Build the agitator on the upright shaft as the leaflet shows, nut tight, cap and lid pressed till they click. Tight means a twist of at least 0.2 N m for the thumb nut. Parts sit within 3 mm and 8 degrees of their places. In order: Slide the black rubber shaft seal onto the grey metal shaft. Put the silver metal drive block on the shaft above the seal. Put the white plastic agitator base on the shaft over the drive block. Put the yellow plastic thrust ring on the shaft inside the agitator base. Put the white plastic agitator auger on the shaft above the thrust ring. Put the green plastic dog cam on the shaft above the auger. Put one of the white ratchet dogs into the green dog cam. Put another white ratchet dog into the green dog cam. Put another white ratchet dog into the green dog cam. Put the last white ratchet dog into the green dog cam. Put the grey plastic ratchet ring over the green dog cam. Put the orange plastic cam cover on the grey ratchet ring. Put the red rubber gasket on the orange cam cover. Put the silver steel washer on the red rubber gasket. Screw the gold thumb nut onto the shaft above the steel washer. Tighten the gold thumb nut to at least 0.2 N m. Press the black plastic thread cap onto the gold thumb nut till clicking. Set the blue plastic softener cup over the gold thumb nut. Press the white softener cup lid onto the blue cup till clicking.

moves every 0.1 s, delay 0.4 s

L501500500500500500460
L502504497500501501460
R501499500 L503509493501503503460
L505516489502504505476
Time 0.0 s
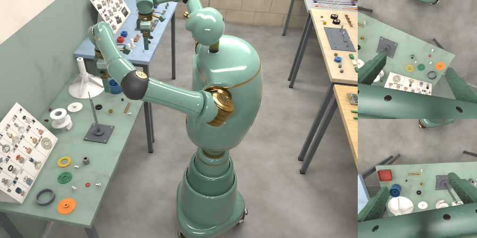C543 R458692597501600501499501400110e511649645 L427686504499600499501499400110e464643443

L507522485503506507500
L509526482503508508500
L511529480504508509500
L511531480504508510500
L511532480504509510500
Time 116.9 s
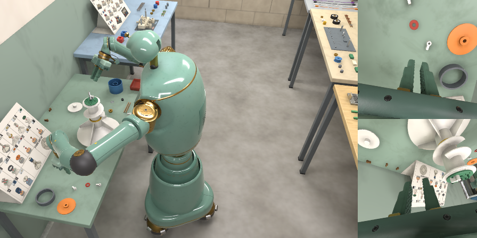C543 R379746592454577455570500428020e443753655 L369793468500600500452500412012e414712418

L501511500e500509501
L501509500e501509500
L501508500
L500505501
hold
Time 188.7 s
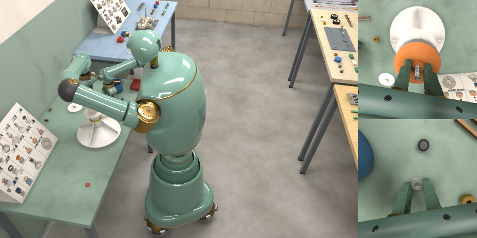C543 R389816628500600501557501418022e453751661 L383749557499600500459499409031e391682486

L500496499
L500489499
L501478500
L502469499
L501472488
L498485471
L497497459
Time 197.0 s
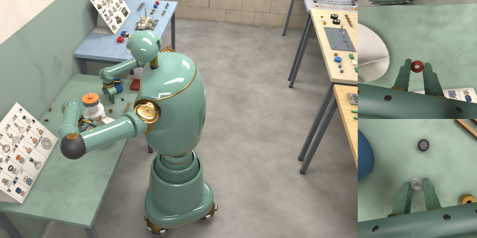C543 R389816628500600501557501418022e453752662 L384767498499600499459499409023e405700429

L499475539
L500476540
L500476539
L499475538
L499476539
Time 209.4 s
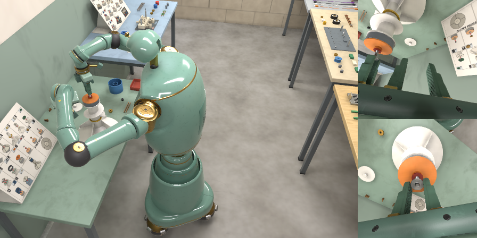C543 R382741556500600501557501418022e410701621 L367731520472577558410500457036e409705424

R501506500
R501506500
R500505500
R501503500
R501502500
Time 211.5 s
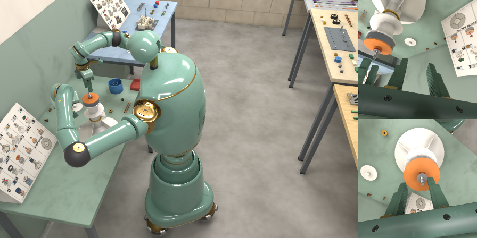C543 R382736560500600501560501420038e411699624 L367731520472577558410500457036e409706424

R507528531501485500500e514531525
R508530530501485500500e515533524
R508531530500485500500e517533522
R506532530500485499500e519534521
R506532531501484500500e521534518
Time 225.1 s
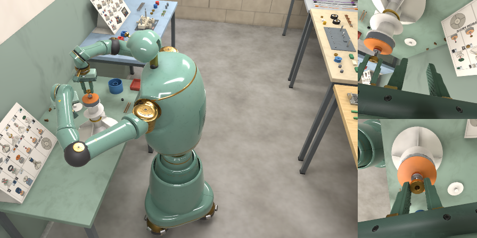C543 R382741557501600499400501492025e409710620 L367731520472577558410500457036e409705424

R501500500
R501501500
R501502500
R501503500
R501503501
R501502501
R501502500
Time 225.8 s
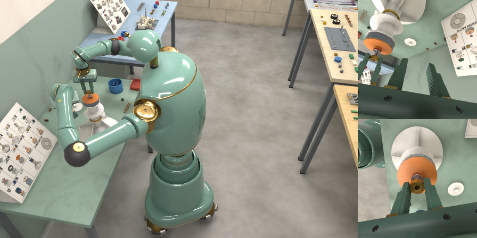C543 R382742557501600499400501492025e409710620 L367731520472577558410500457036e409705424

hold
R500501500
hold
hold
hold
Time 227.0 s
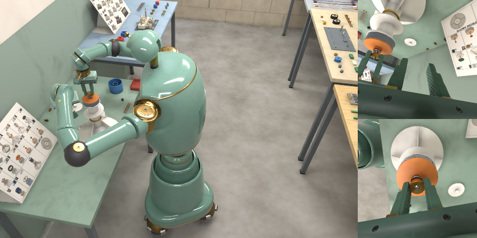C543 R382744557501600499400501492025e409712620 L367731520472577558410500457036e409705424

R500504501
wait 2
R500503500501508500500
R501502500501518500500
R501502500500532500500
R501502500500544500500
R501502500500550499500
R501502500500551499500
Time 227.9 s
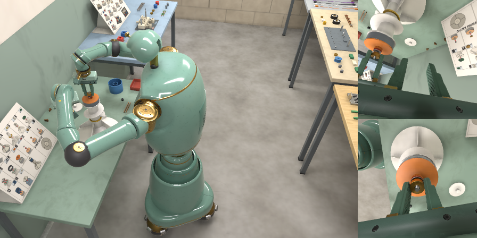C543 R382744557500600499400500501025e409711621 L367731520472577558410500457036e409705424

R501502500501551500500
R501502500501552500500
R501502500500552499500
R501501500500551499500
R501501501500551500500
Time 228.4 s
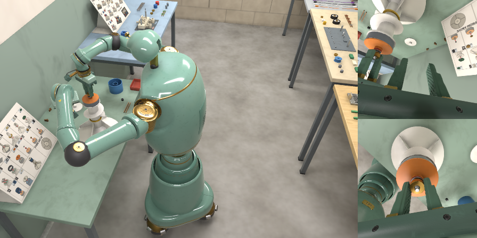C543 R382744557500600498435501576025e411700623 L367731520472577558410500457036e409705424

R501501501500551500500
R501502501501551499500
R501502501501551499500
R501502501500551500500
R501501501500551500500
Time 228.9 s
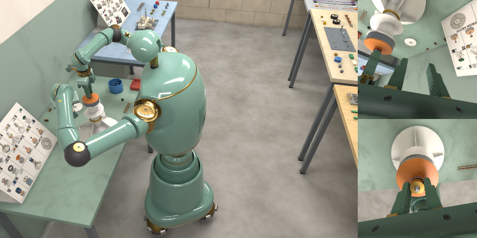C543 R383744557499600499519502598025e413690623 L367731520472577558410500457036e409705424

R501501502501551499500
R501501502501551499500
R501501502501551500500e510478488
R502501501500551500500e507485491
R501500501500551500500e503495497
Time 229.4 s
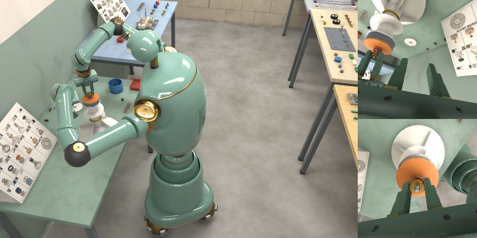C543 R383744556498600499592502539024e417680620 L367731520472577558410500457036e409705424

R501500501500551500500e501499498
R501500501500551500500e500500499
R501500501500551500500e499501500
R501500501500551500500e499502501
R501500501500551499500e500499499
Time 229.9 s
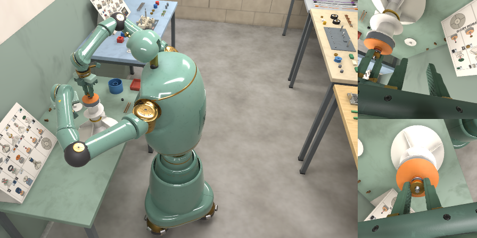C543 R382745556499600501584501446023e421671616 L367731520472577558410500457036e409705424

R501500501500551499500e500498499
R501500500500549500500e500500500
R501500501500538500500e499503502
R501500501500526500500e500502501
R501500501500514500500e500499500
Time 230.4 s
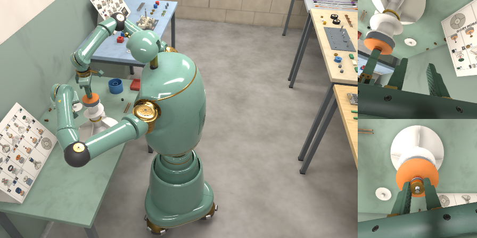C543 R382745556501600501491501400023e421671615 L367731520472577558410500457036e409705424

hold
hold
hold
R501500501500499500514
R501500501500499500512
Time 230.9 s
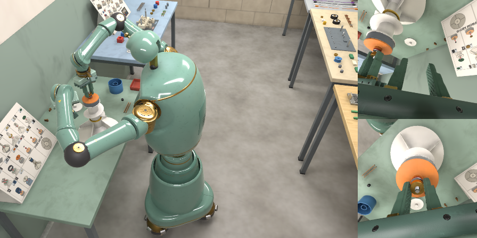C543 R382745557501600500442501419023e421671615 L367731520472576558410500457036e409705424

hold
hold
R501499499500499500500
R501499500500494500500
R500499500500486500500
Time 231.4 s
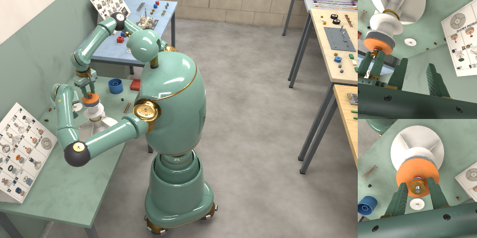C543 R382745557501600500442501419035e421671615 L367731520472577558410500457036e409705424

R500499500500472500500
R501500500500458500500
R501500500500452500500
R500500500500451500500
R500500500500451500500
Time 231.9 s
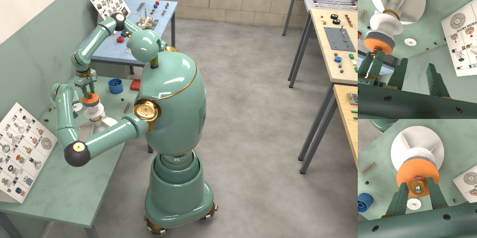C543 R382744557501600500456501410035e420674617 L367731520472577558410500457036e409705424

R501500500500451500500
R501499500500451500500
R501499500500452500500
R501500500500451501500
R501500500500451501500
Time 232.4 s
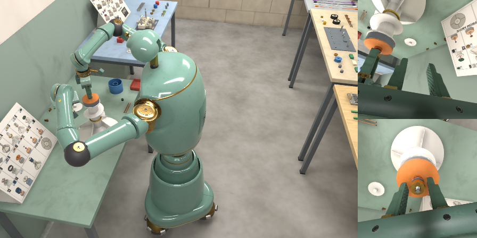C543 R382745556501600501537500407035e416683621 L367731520472577558410500457036e409705424

R501500500500451500500
R501500500501451500500
R500500500501451500500
R500500500500451500500
R501500500500452500500e495523498
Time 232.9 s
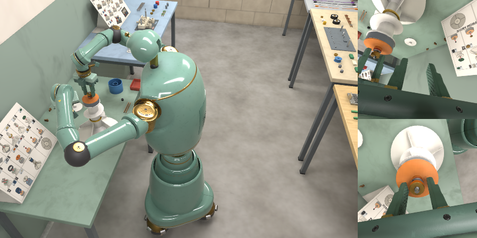C543 R383744556499600500597501476035e412694623 L367731520472577558410500457036e409705424

R501500500500451500500e496524497
R500500500500451500500e497521496
R501499500500451501500e498514497
R501501500500451501500e499506498
R500500500500451500500e500500499
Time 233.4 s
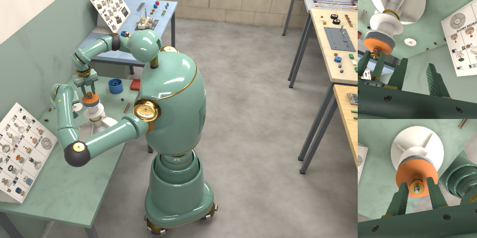C543 R383745557499600500570501571035e409708622 L367731520472577558410500457036e409705424

R500500500500451500500e500498500
R501500500500451500500e500501500
R501499500500451500500e500502500
R501499500500451500500e500500500
R501500500500451500500e500499501
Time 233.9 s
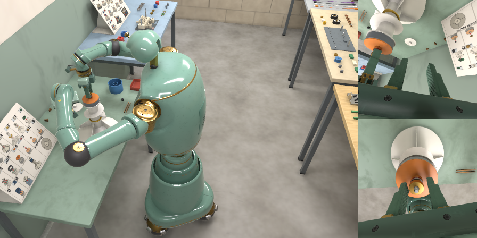C543 R382744557500600499492501600035e409712621 L367731520472577558410500457036e409705424

R500500500500451500500e500500500
R500499500500451500500e500502500
R500499500500453500500e500506498
R500500500500462500500
R501499500500474500500
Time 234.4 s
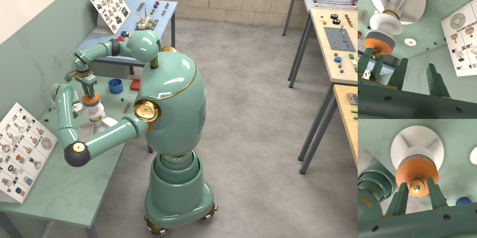C543 R382745557501600499410501544035e409712621 L367731520472577558410500457036e409705424

R501500500500487500500
hold
hold
R501499500500500500500
R501499500500500500465
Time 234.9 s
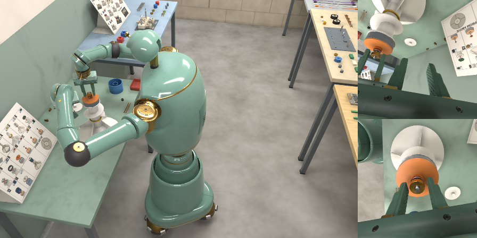C543 R382744557501600500403501476035e408715619 L367731520472577558410500457036e409705424

hold
R501500500
hold
R501500500500501500500
R501500500500507500500
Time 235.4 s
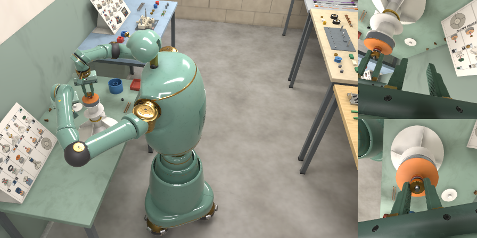C543 R382744557501600500403501475024e408715619 L367731520472577558410500457036e409705424

R501500500500515500500
R501500500500530500500
R501500500500544500500
R501501500500550500500
R501501500500551500500
R501501500500551500500
R500501500500551500500
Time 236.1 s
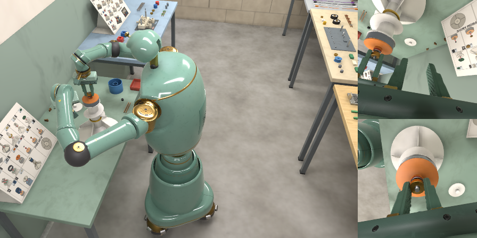C543 R382744557501600499400501509023e409710621 L367731520472577558410500457036e409705424

R501501501500551500500
R501501501501550499500
R501501501501550499500
R501501501500551500500
R500501501500551500500
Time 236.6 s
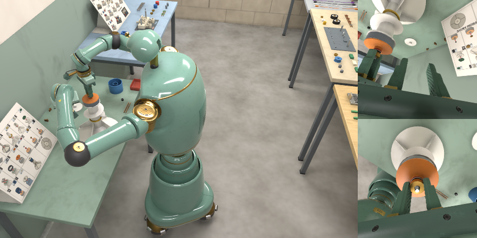C543 R382745557500600498444501583023e411701623 L367731520472577558410500457036e409705424

R500501501500550500500
R501501501500551500500
R501500502500551499500
R501500502500550499500
R501500502501550500500
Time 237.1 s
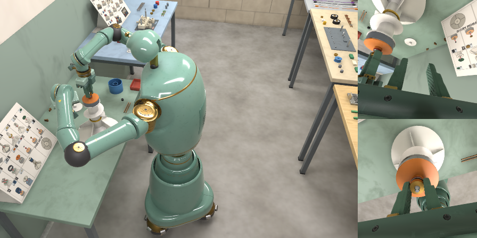C543 R383745557499600499537501593023e414689622 L367731520472577558410500457036e409705424

R501500502501551500500
R501500502501551499500
R501500502501550499500
R501500502500550500500e506489493
R501500502500551499500e502497498
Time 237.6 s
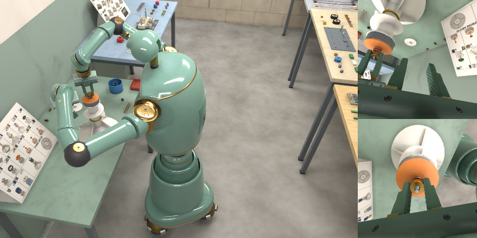C543 R382745556499600500599501512023e419676618 L367731520472577558410500457036e409705424

R501500502500551499500e500500500
R502500502500550500500e499501501
R502500502500550499500e500501501
R502500502500551499500e500500500
R502500501500551499500e499501500
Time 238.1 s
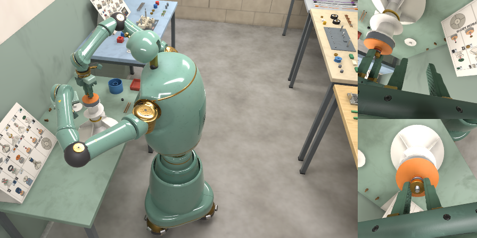C543 R382745556500600500565501424023e421671615 L367731520472577558410500457036e409705424

R502500501500550499500e499501501
R501499501500548499500e500500500
R501499501500539500500e500500500
R501499501500526500500e500501501
R501499501500513500500e500501501
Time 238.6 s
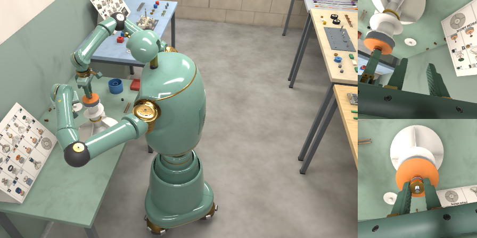C543 R381745557500600500474500403023e421671615 L367731520472577558410500457036e409705424

hold
hold
R501499501500500500514
R501499501500500500512
hold
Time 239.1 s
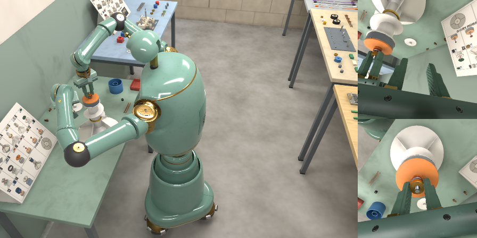C543 R382745557501600500429501430023e421671615 L367731520472577558410500457036e409705424

hold
R501500499500499500500
R501500499500494500500
R501499500500486500500
R501499500500471500500
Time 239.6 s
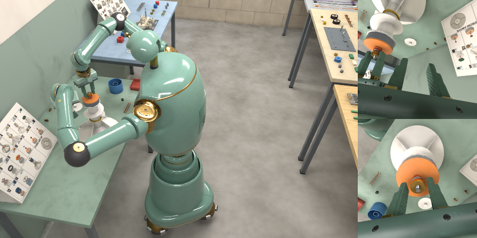C543 R382745557501600500429501430035e421671615 L367731520472577558410500457036e409705424

R501500500500456500500
R501501500500450500500
R500500500500450500500
R500500500500450500500
R501500500500449500500
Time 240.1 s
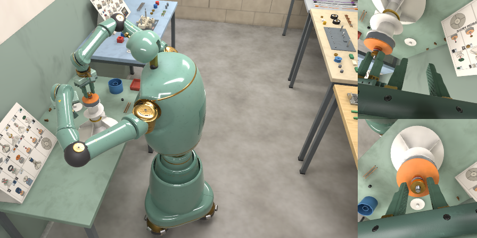C543 R382745557501600500456501410035e419676618 L367731520472577558410500457036e409705424

R501500500500449501500
R501500500500450501500
R500500501501450500500
R500500500501449500500
R501500499500449500500
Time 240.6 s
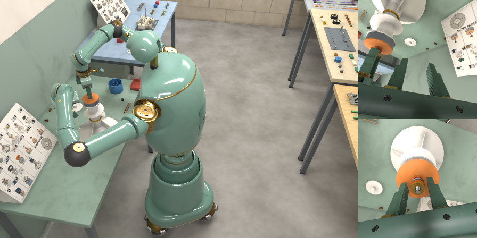C543 R382745556500600501550500414035e414688622 L367731520472577558410500457036e409705424

R501500500500450500500
R501500500500450500500
R501500500500449500500e495523497
R500500500500449500500e496524496
R500500501500450501500e497521496
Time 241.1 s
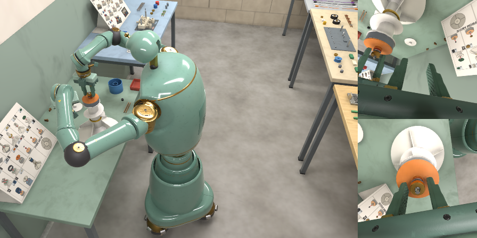C543 R382745556499600500599501484035e411697623 L367731520472577558410500457036e409705424

R501500501500450501500
R501500500500449500500e498510497
R500499499501449500500e499501498
R500499499500450501500e500500498
R501499499500450500500e500501499
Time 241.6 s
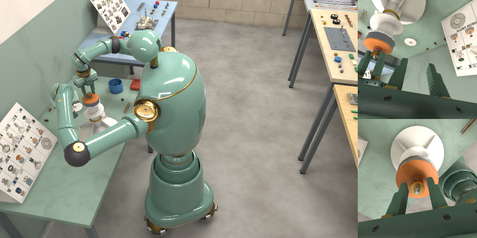C543 R383745557499600499561501579035e409711621 L367731520472577558410500457036e409705424

R501500500500449500500e500501500
R500500500500449500500e500500501
R501499500500449500500e500499501
R502499500500450500500e500499501
R501499500500450500500e500499501
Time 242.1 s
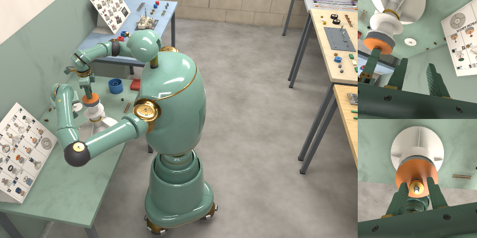C543 R383745557500600499478501598035e409712620 L367731520472577558410500457036e409705424

R500500500500449500500e500504499
R500500500500451500500e500506499
R501499500500461500500e500507499
R501499500500473500500
R500500500500487500500
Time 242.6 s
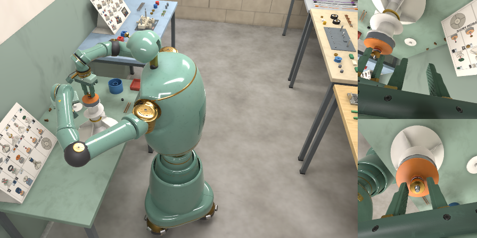C543 R382745557501600499407501537035e409712621 L367731520472577558410500457036e409705424

hold
hold
R501499500500500500465
hold
hold
